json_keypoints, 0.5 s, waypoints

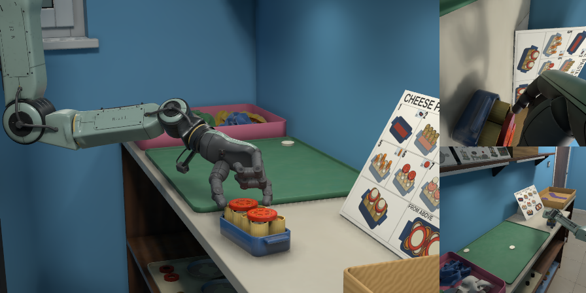R 268 -498 75, -53 -68 -50, 80 -60 -2, 45, tips 20 12 149, 19 100 150, 8 53 89, -13 48 79. Base. Camera -686 -1455 501, 66 71 -23, 73 -68 -2
{"arm": {"points": [331.3, -415.5, 135.3, 241.9, -478.1, 75.8, 294.0, -517.2, 74.4], "thumb": [19.7, 12.0, 148.7], "index": [19.5, 100.2, 150.0], "middle": [8.0, 52.5, 89.2], "ring": [-13.1, 48.3, 79.3]}, "base": [0.0, 0.0, 0.000]}

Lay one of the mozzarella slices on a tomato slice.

{"arm": {"points": [336.5, -407.5, 158.9, 247.2, -470.2, 99.4, 299.0, -509.2, 98.0], "thumb": [19.7, 12.2, 148.7], "index": [19.4, 99.9, 150.0], "middle": [7.4, 52.3, 89.5], "ring": [-13.1, 48.2, 78.9]}}
